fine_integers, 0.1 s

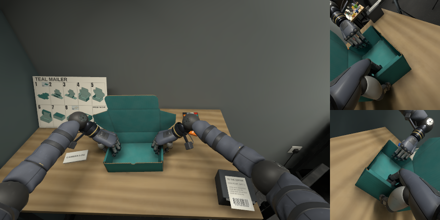R 561 27 902, 0 10 -100, -5 99 10, 13, tips 15 37 122, 21 64 125, 3 64 125, -12 65 121, -28 63 109. L 552 275 894, 1 5 -100, 6 100 5, 3, tips 17 -42 122, 22 -60 125, 4 -59 124, -12 -57 121, -28 -57 109. Base. Camera 135 2 1522, 77 2 -64, 3 -100 0
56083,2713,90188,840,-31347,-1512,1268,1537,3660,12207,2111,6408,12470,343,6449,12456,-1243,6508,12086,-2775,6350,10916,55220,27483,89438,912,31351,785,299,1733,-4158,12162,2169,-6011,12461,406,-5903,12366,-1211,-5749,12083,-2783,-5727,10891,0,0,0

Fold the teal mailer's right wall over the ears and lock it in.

56105,2891,90185,846,-31338,-1713,38,2137,7060,10407,2011,4208,11670,483,5256,11981,-1239,6185,11964,-2764,6216,10913,55237,27449,89251,843,31354,807,0,2141,-7502,10097,1986,-3841,11459,454,-5012,11942,-1170,-5361,11942,-2787,-5731,10890,-1,0,2
